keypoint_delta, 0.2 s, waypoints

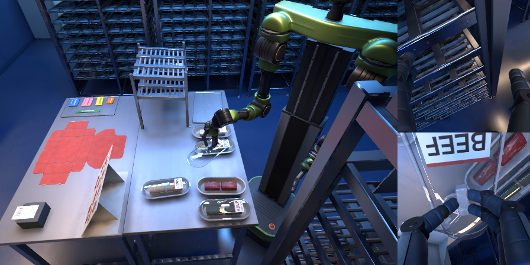R 60 1026 955, -10 98 -18, 72 -5 -70, 10, tips 0 -15 144, 12 12 146, -12 12 146. L 514 964 616, -13 51 -85, -87 35 34, 126, tips 0 75 145, 12 -74 147, -12 -74 147. Base. Camera 1289, 0 69 72, 100 0 0

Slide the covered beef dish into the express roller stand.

R500500499507499494492500508t500517493i500485493m500485493 L500499500500501500501502499 B498561359
